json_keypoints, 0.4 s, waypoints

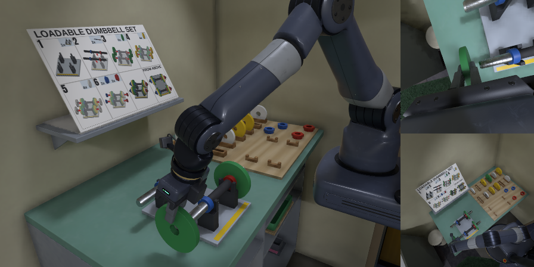R 371 487 130, 34 1 -94, 0 -100 -1, 15. Base. Camera 29 863 517, 53 -76 -37, -83 -56 -3
{"arm": {"points": [330.2, 486.1, 243.0, 371.3, 504.3, 130.3, 371.2, 469.3, 130.1]}, "base": [0.0, 0.0, 0.000]}

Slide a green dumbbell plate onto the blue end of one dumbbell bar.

{"arm": {"points": [328.7, 472.9, 237.9, 369.6, 483.4, 125.1, 369.6, 463.4, 125.0]}, "base": [-0.2, -0.2, 0.000]}
